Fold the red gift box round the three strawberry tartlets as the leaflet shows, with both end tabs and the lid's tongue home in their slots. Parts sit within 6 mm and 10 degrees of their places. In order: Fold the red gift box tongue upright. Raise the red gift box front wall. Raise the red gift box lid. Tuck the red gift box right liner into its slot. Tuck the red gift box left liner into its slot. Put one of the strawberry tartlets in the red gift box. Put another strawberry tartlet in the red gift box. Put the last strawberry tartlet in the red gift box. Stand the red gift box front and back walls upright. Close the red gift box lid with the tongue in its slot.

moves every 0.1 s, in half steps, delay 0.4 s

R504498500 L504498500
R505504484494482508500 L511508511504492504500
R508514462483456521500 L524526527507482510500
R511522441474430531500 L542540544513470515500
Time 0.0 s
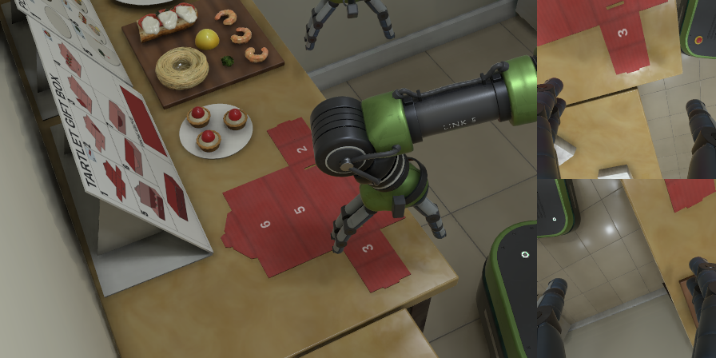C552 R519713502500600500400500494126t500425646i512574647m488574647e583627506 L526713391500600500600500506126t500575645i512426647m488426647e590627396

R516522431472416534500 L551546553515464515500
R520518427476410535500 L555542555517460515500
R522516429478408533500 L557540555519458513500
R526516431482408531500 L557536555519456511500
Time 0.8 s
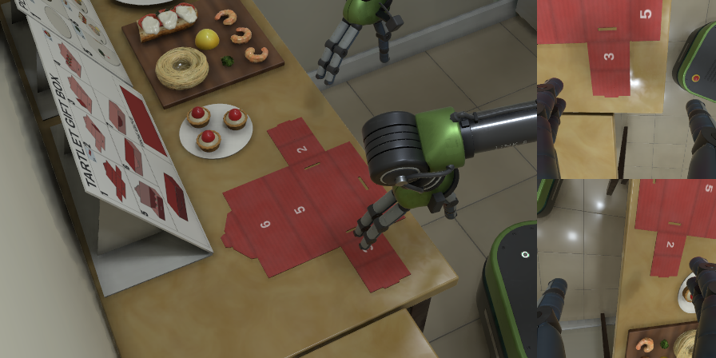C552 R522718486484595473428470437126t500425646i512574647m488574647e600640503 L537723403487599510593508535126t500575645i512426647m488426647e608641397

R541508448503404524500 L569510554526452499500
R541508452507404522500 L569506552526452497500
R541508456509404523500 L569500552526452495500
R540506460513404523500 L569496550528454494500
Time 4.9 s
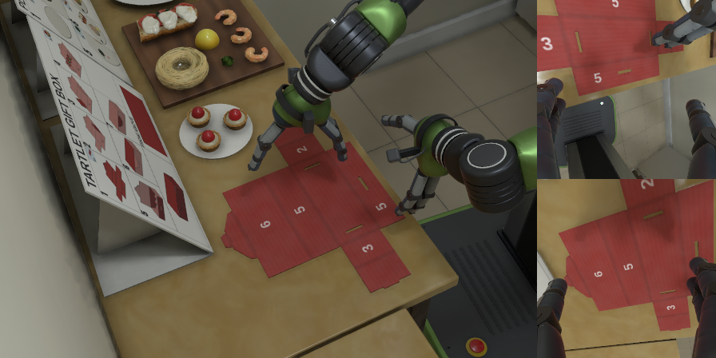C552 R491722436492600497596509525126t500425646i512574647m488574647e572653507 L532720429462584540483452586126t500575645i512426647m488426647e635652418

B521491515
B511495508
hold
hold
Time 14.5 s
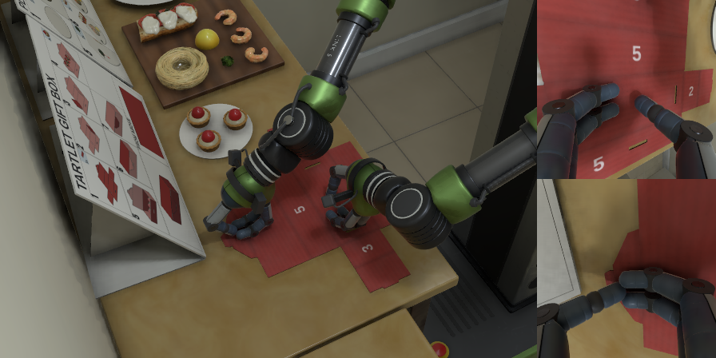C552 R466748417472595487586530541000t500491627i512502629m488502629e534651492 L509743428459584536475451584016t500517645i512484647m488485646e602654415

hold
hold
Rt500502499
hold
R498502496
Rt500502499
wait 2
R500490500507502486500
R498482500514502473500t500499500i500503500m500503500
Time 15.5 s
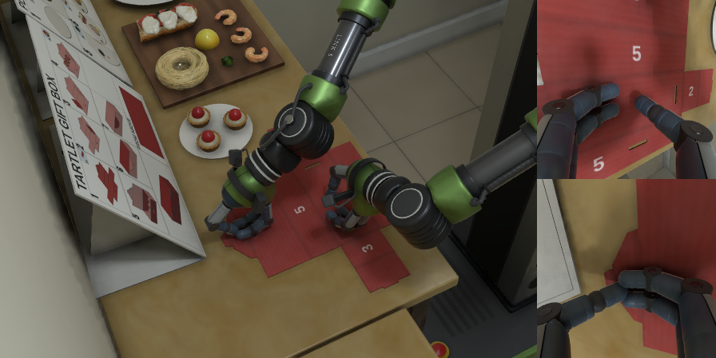C552 R466748417472595487586531541000t500492628i512502629m488502629e534651492 L509743428459584536475451584016t500517645i512484647m488485646e602654415

R486478493518500463500t500493501i500511501m500511501
R477486487518498461500t500489502i500515501m500515501
R477496483514498467500i500513501m500513501
R483504487511500475500
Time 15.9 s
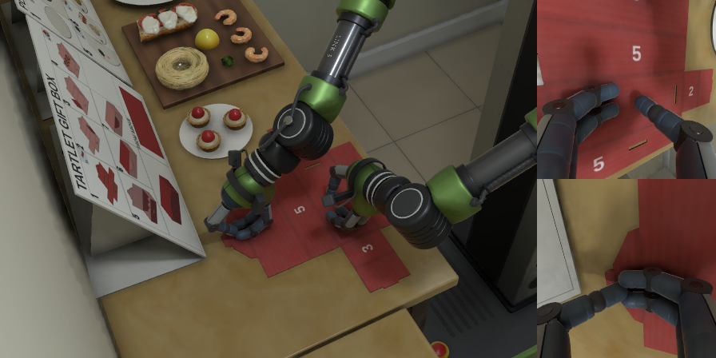C552 R466748417474596488586529541000t500492628i512502629m488502629e534651491 L509743428459584536475451584016t500517645i512484647m488485646e602654415

R492506494
hold
Ri500501500m500501500
hold
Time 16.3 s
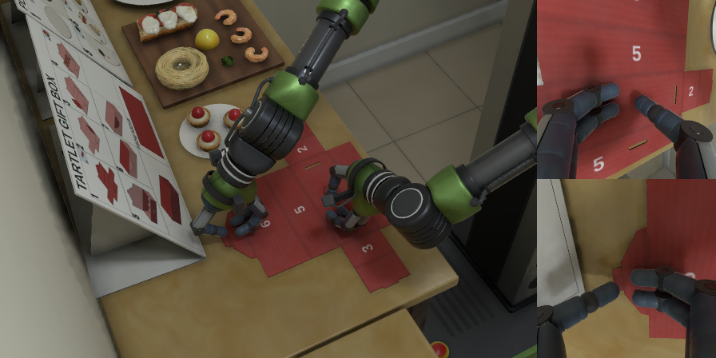C552 R464746416494600497590507543014t500483629i512514630m488514630e527648485 L509743428459584536475451584016t500517645i512484647m488485646e602654415

hold
R500506498502500494500t500496500i500504500m500504500
R500512498505500488500
R498516498505500486500
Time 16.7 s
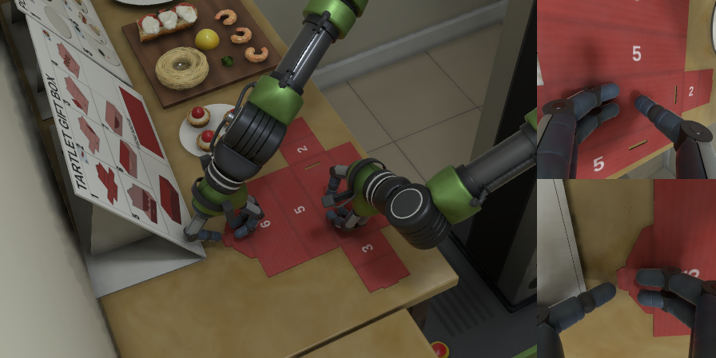C552 R463746415500600500591500542019t500481629i512517631m488517630e524646482 L509743428459584536475451584016t500517645i512484647m488485646e602654415

R498516500505500488500
R500516500505500490500
R498518500
hold
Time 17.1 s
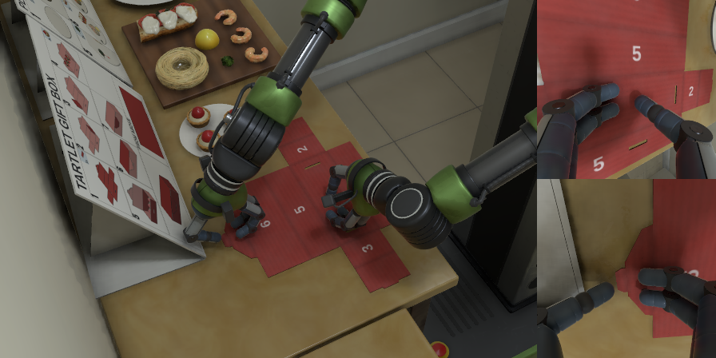C552 R463747415503600501590497542024t500479630i512520631m488520631e522645480 L509743428459584536475451584016t500517645i512484647m488485646e602654415

R496516498
R496514498
hold
hold
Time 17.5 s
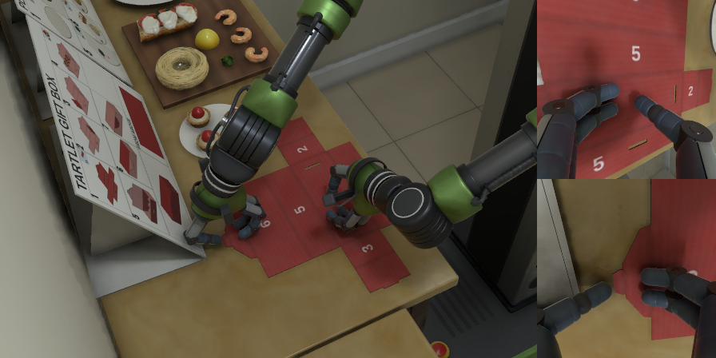C552 R464748416505600502590495542027t500477630i512522631m488522631e520644478 L509743428458583536475452584016t500517645i512484647m488484646e602654415

R498506500498500506500 Lm500457503
R500500502491500520500
R502500502491500520500
R502500498 Lm500457503
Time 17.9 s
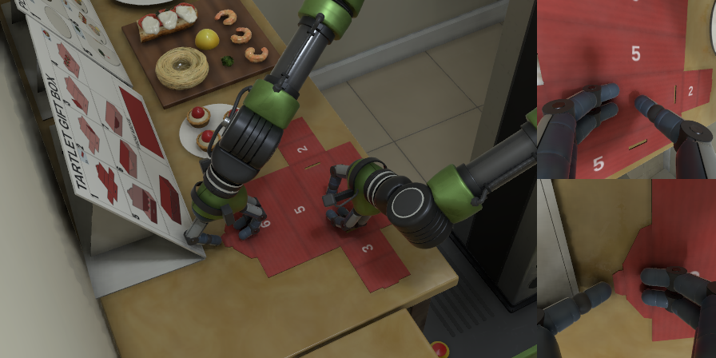C552 R464748415504600501590496542027t500477630i512522631m488522631e521644478 L509743428458584536475452584016t500517645i512484647m488484646e602654415

R504504498
hold
R508504502 L508516500
R514502507 L516516503m500458503
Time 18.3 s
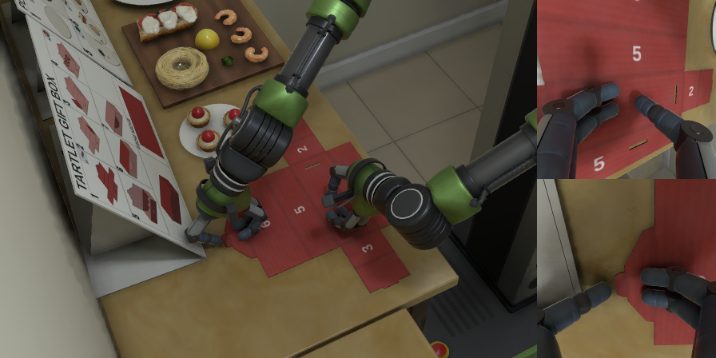C552 R463749416495600498590505542027t500477630i512522631m488522631e525647483 L509743428459584536475451584016t500517645i512484647m488485646e603654415

R520502509 L522516507
R521502511i500501501m500501501 L527516510
R518502509 L527518510m500459504
Ri500502502 L526518509
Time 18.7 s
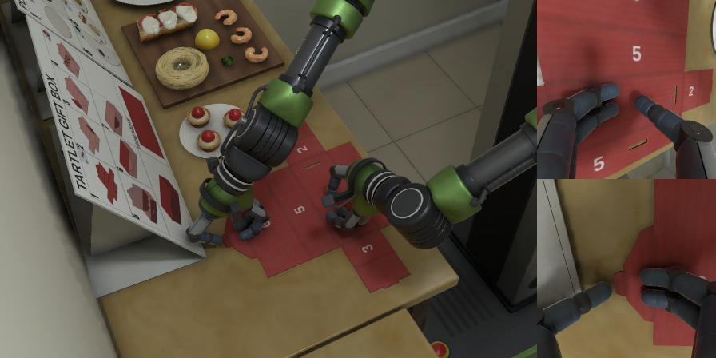C552 R464749415494600497590507542027t500477630i512521630m488521630e525647483 L509743428459584536475452584016t500517645i512484647m488484646e602654415

Lm500462504
Rm500502502 Lm500463504
Ri500503502 Lm500464504
Rm500503502
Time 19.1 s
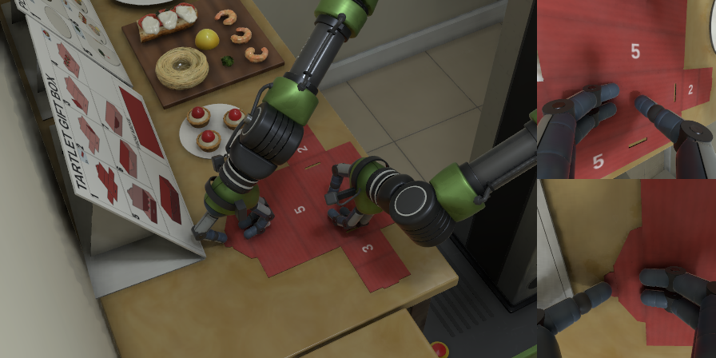C552 R466749417494600497590507542026t500477630i512520630m488520630e528649485 L510743429458583535475452584017t500517645i512484647m488482646e605654415

Ri500504502 Lm500465504
R504506502 L518518507m500466504
R508508502m500503502 L518514507
R514508505i500504502 L520510507m500467504
R520506509m500504502 L520508507m500468505
R523506511i500505503 L524510509m500469504
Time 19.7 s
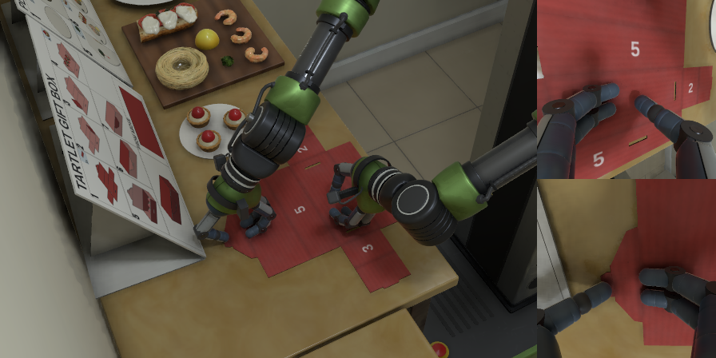C552 R466749417494600497590506542026t500477630i512520630m488521630e528649486 L511742429458583535476452584017t500517645i512484647m488482646e605654416

R521506511 Lm500471504
Rm500505503 L520514507m500473504
Ri500506503 Lm500474504
Lm500475504
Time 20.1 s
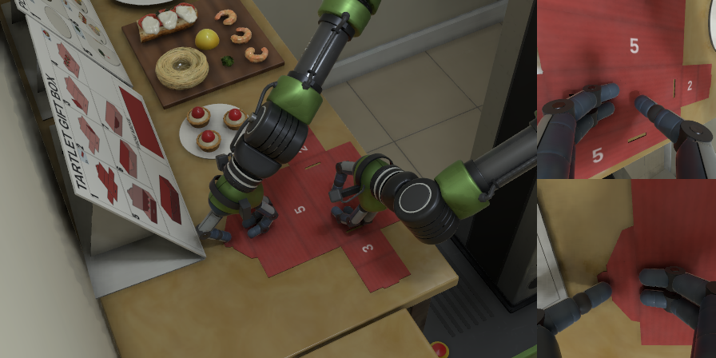C552 R468749417494600497590507542026t500477630i512520630m488520630e529649486 L512742429458583535476452584019t500517645i512484647m488479647e606653416

Rm500505503 Lm500476504
Ri500506503 Lm500477504
R504506506t500496500i500511503m500510503 L514512507m500478503
R502496508504502496500t500488503i500521505m500521505 L512506509502500496500m500479503
R502482508507502490500t500480514i500535515m500534515 L509498511m500480503
R505468510509502482500t500476515i500538514m500538514 L508498508m500481503
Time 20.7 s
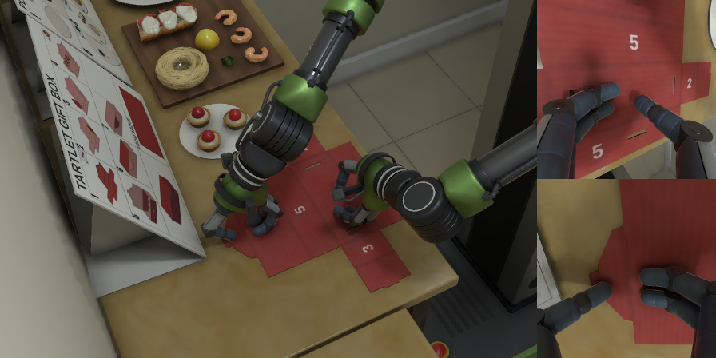C552 R469749418494600497590507542026t500477630i512521630m488521630e530650488 L513742429458583535476452584019t500517645i512484647m488479648e607653416

R511462511511500479500i500532510m500533510 Lm500484503
R512472509t500490505i500522503m500523503 Lm500488502
R506480502505498490500i500496502m500499502 L506504502m500490502
R502500502t500498500i500487501m500487501 Lm500492501
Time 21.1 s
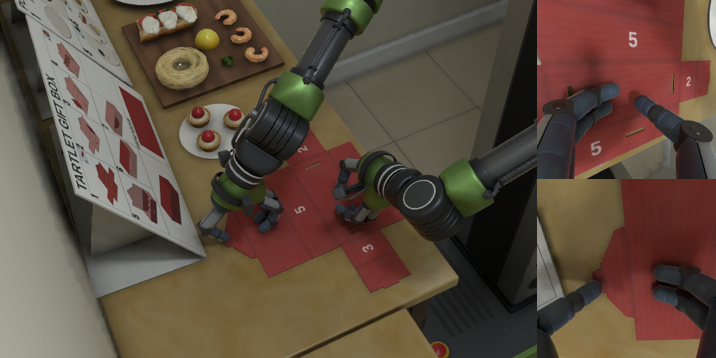C552 R469746418497600499591503542061t500462638i512541640m488540640e530650488 L513741430459584536475452584020t500517645i512484647m488476649e608653416

R500512500500500498500i500485501m500485501 Lm500494501
R500518500m500491500 Lm500496501
R502520502i500496500m500496500 Lm500498500
R506514504 Lm500499500
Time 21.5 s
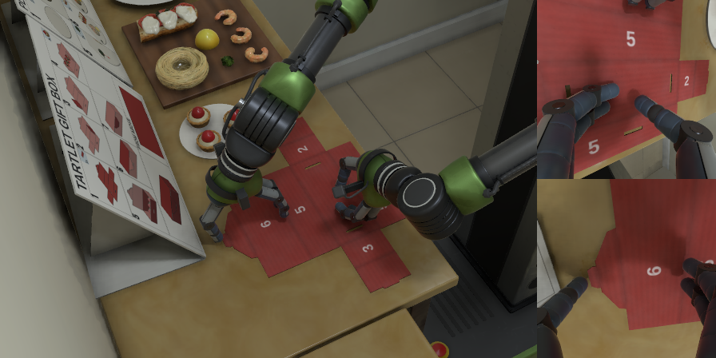C552 R471743419506600504590493542098t500448646i512563647m488564647e530650488 L513741431459584536475452584021t500517645i512484647m488475649e609653417

R514510507 Lm500501500
R520508509t500499501 Lm500502500
R521508511 Lm500503499
R521508511t500503501 Lm500504499
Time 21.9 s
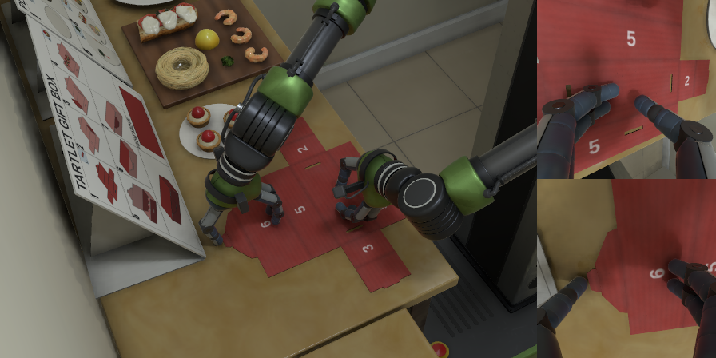C552 R470745419506600503591493542086t500449645i512552647m488552647e528649487 L514741431459584536475452584021t500517645i512484647m488475649e609653417

R521508511t500506501 Lm500504499
R517508511t500507501 Lm500505499
Rt500508501 Lm500504499
Rt500509501
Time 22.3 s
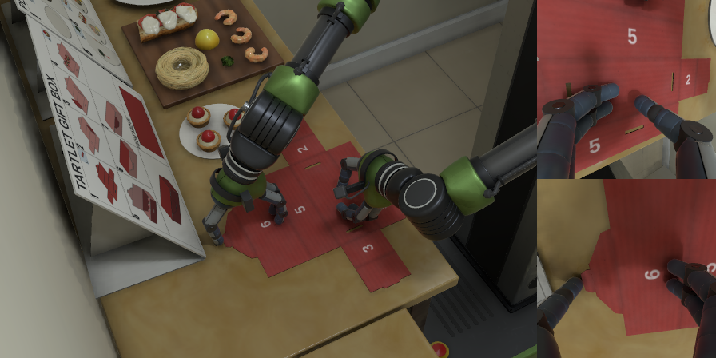C552 R472745420505600503591494542091t500443645i512551647m488551647e530650488 L514741431459584536475452584019t500517645i512484647m488478648e608653416

R508506506t500510501
Rt500510501
Rt500510501
Rt500509501
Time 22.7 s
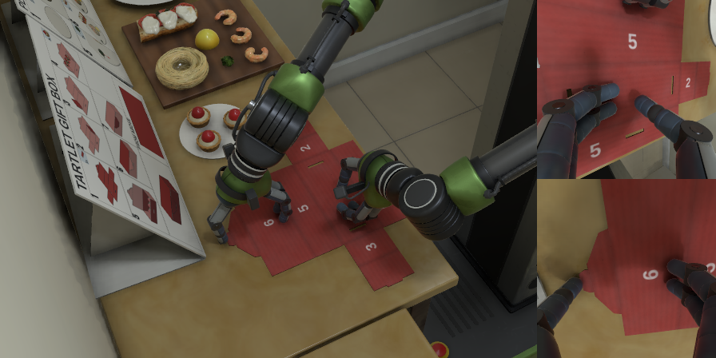C552 R474745420505600502591494542091t500443645i512551647m488551647e531650490 L514741431459584536475452584017t500517645i512484647m488483647e609653416

hold
hold
L500500500
hold
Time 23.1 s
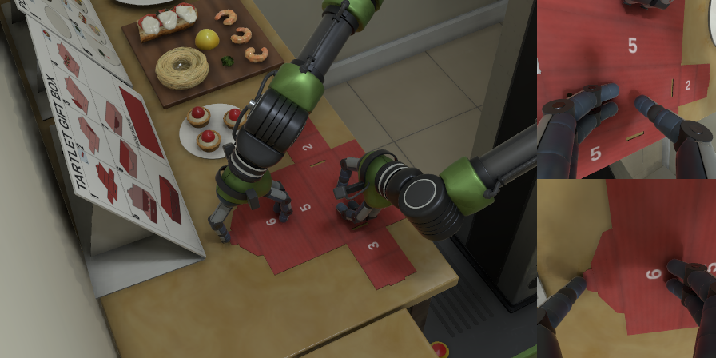C552 R474745420505600502591494542086t500448645i512551647m488551647e532651490 L514741431459584536475452584016t500517645i512484647m488483647e608653416

Rt500506501
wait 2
R504498506t500509497i500492498m500492499 L492502498
R500488504t500512492i500488493m500488494 L486504495
R492488500t500512489i500487491m500488492 L486504495
R484494493t500512486i500487486m500486485 L492504498
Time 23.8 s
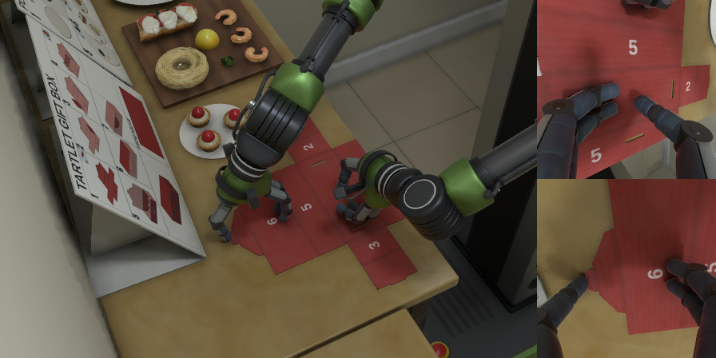C552 R474745420505600502591494542085t500449646i512551647m488551647e532651490 L514741431459584536475452584016t500517645i512484647m488483647e608653416

R482504493t500511491i500489490m500489489 L500512500
R482510493t500511494i500490493m500489492 L502520500
R482510495t500510498i500490498m500490498 L502518502
R482510493t500503498i500497499m500497499 Lm500497501
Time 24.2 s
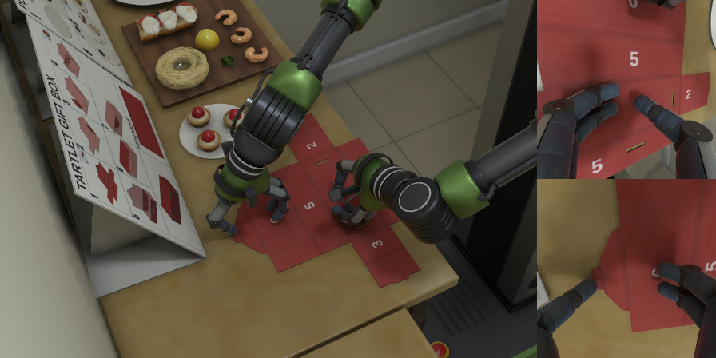C552 R473744421507600503590493542059t500462637i512537639m488538640e532651490 L512742430459584536475452584016t500517645i512484647m488483647e606653416

R482512495t500509496i500493498m500493498 Lm500494503
R482510493t500502499i500498499m500498499 Lm500491504
R482510495500500502500t500508497i500494498m500494498 L502508506500500502500m500490504
R484510495t500498502i500500501m500499501 Lm500488505
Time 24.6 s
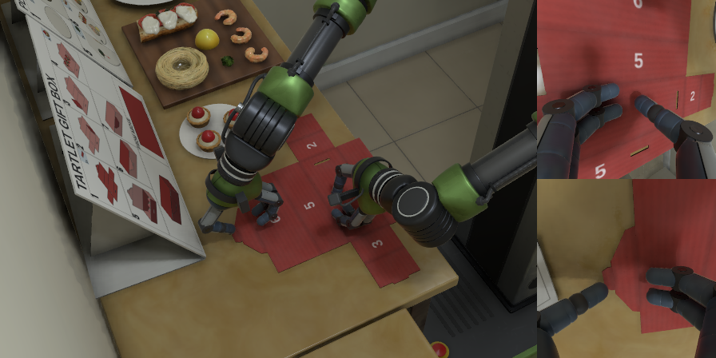C552 R470745419507600504590492542033t500475630i512525631m488525631e528649487 L512744429459584536475452584013t500517645i512484647m488490644e605654415

R490514497t500502500i500498500m500497500 Lm500487505
R496516500t500496502i500501501m500501501 Lm500485506
R498514500i500501501 Lm500484506
R500512502 Lm500483506
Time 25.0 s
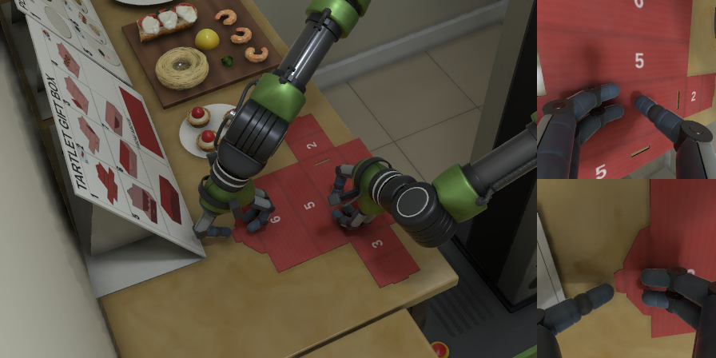C552 R467747418507600504590493542023t500481627i512521629m488521629e525647483 L512744429459584536475452584013t500517645i512484647m488490644e605654415

R500510502t500498502 Lm500482506
L502508504500500500500m500481506
Rt500497503 Lm500480507
Rt500496504m500501501 L502510504m500479507
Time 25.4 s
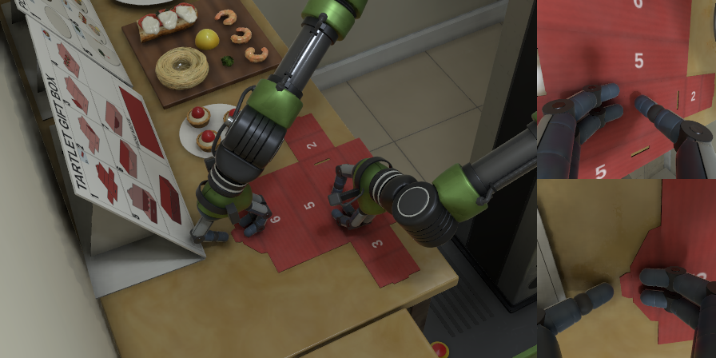C552 R466749417506600504591493542024t500479628i512521630m488521630e523646481 L512744429459584536475452584013t500517645i512484647m488490644e605654415

Rt500495504 Lm500478506
Rt500494504 Lm500477506
R506508506t500502502i500495500m500495500 Lm500476506
R511508511t500503502 Lm500475506
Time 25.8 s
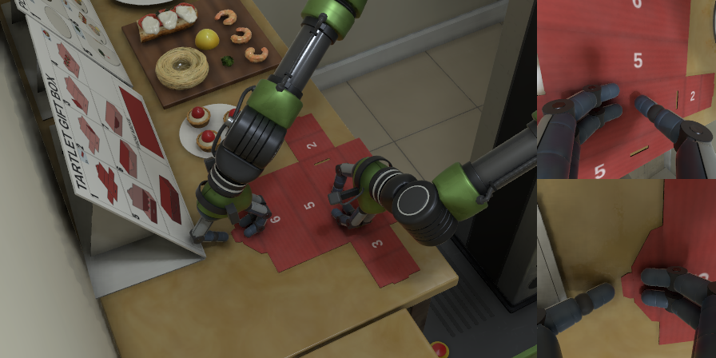C552 R466750417506600503591494542024t500480627i512522630m488521630e522645480 L512744429459584536475452584014t500517645i512484647m488489645e605654415

R517508515500502498500i500495500 Lm500474506
R521508519t500504501i500495500m500495500 Lm500473506
R519508519t500503501i500495500m500495500 Lm500472506
Rt500503501i500495500m500495500 Lm500471506
R509508511t500499501i500495500m500495500 Lm500470506
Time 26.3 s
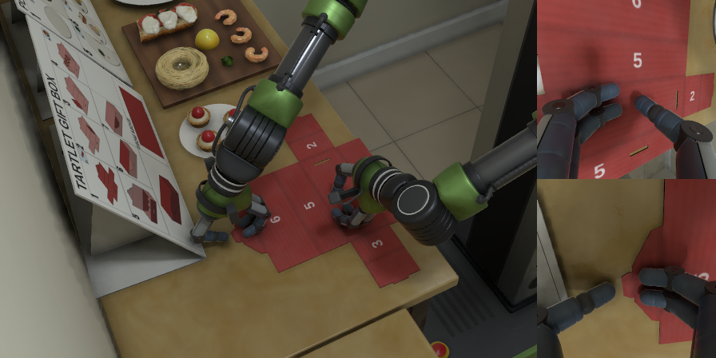C552 R466749417505600503591494542020t500481628i512519631m488519630e523646481 L512744429459584536475452584014t500517645i512484647m488489645e605654415

Ri500495500m500495500 Lm500469506
Ri500495500m500495500 Lm500468506
Ri500495500m500495500 Lm500467506
Rt500499501i500495500m500495500 Lm500466506
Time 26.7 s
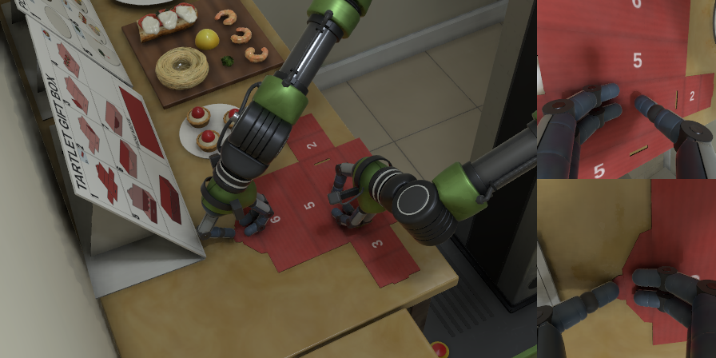C552 R468749419505600502591494541012t500484629i512513630m488513630e525647483 L512743430459584536475452584014t500517645i512484647m488488645e605654415

Rt500501500i500500499m500500499 Lm500465506
Rt500503499i500500499m500500499
Rt500505498i500500498m500500498 Lm500464505
Ri500499499m500499499 Lm500463505
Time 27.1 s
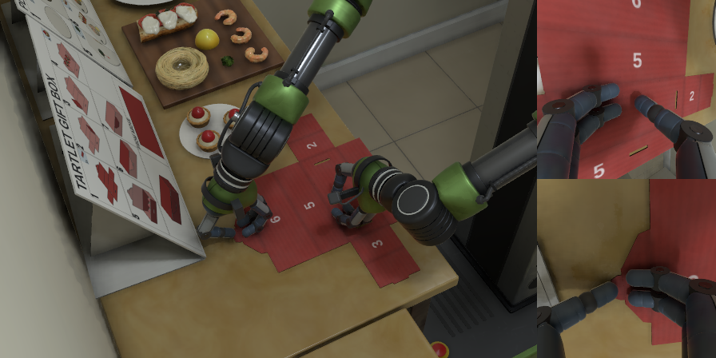C552 R468749419505600502591494541007t500483629i512508630m488508630e525647483 L512743430459584536475452584014t500517645i512484647m488488645e605654415

hold
Ri500499500 Lm500462505
Lm500461505
hold
Lm500460504
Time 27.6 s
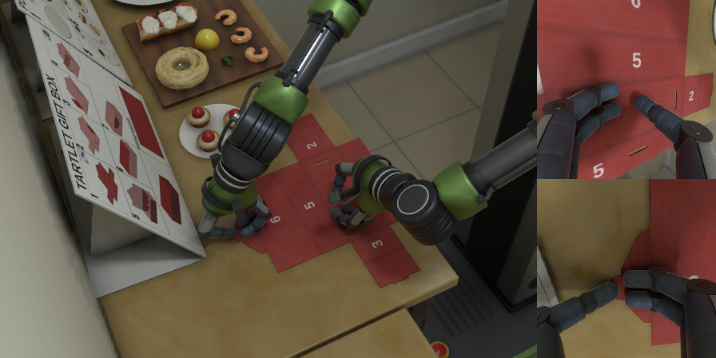C552 R468749419506600502591494541005t500483628i512506629m488506629e525647483 L512743430459584536475452584015t500517645i512484647m488487646e605654415

R508506508500502500500
R510506509498502508500 Lm500459504
R510504509495500516500 Lm500459504
R510504509493500520500 Lm500459504
R510502509491500524500
R510502509488502531500 Lm500458504
R512500509484500537500
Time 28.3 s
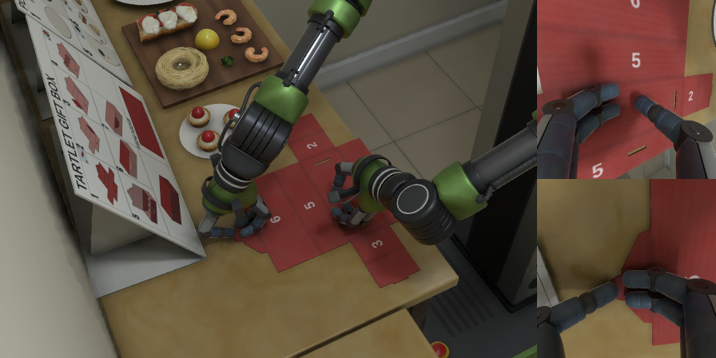C552 R468749419504600502591495541004t500484628i512505629m488505629e526648484 L512743430459584536475452584015t500517645i512484647m488486646e605654415

R514500509484500535500
R516502509486500529500
R514506509491500518500 Lm500458504
R512506507495500510500
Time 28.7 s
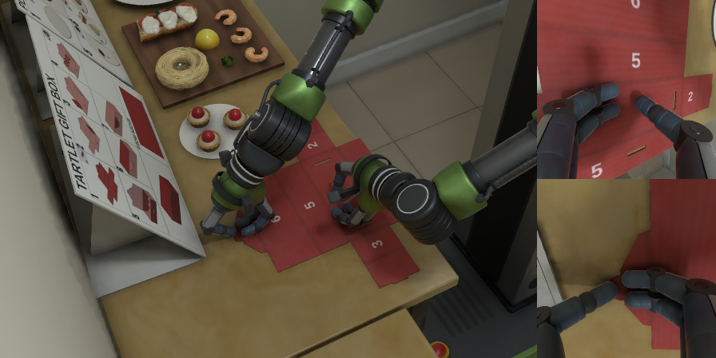C552 R468749419491600496591510541005t500483629i512505629m488505629e531650489 L512743430459584536475452584015t500517645i512484647m488486646e605654415

R514506509i500502501 Lm500458504
R516504509t500504498
Lm500457503
Ri500502501m500502501
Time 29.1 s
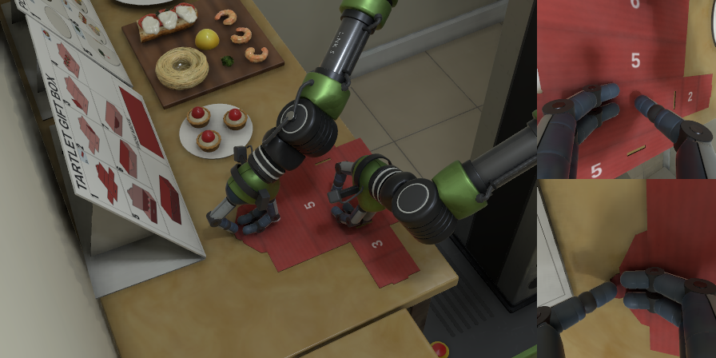C552 R469748420474596488587529539004t500482629i512503628m488503628e536652494 L512743430459584536475452584015t500517645i512484647m488486646e605654415

Rm500501501
hold
R506508504
Rt500503500
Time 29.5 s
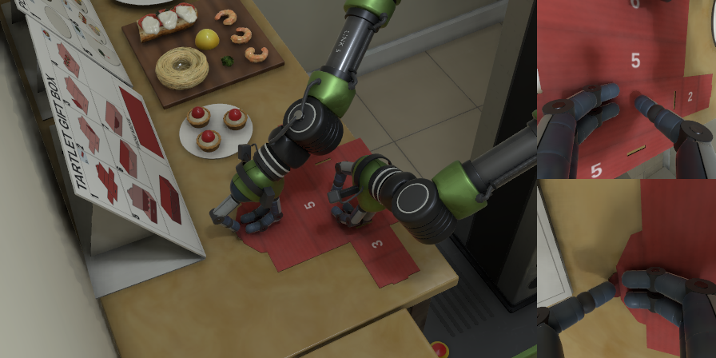C552 R470748420472595487587531539007t500481630i512505629m488505628e537652496 L512743430459584536475452584015t500517645i512484647m488486646e605654415

Rt500502501i500499500m500499500
Rt500502500i500499500m500499500
Ri500499500
R500502502502500496500t500501500
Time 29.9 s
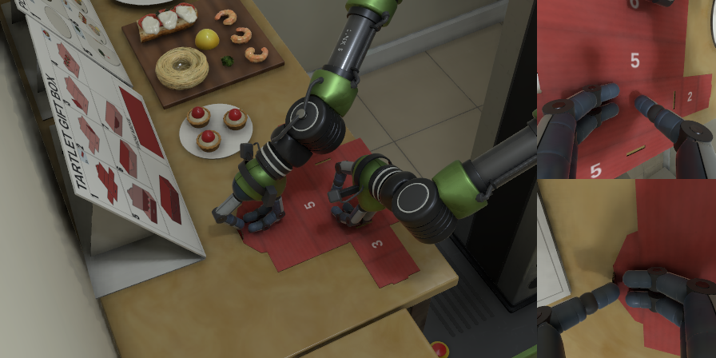C552 R471748421472595487587531539003t500486627i512506629m488505629e537652496 L512743430459584536475452584016t500517645i512484647m488485646e605654415

R500494504509500484500t500499501i500503501m500504501
R496484502514500473500t500495502i500510502m500510502
R484482493516500465500t500493502i500513502m500514502
R475486487516500463500t500494502i500511501
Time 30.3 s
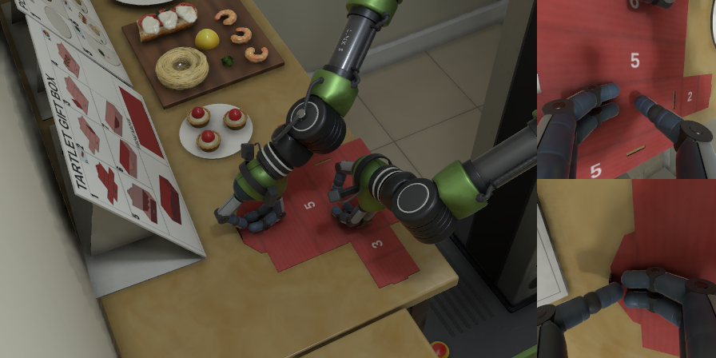C552 R471748421472595488587530539000t500488627i512504628m488504629e538652496 L512743430459584536475452584016t500517645i512484647m488485646e605654415

R475496485514500469500
R483504489509500474500
Lm500458504
R496504498
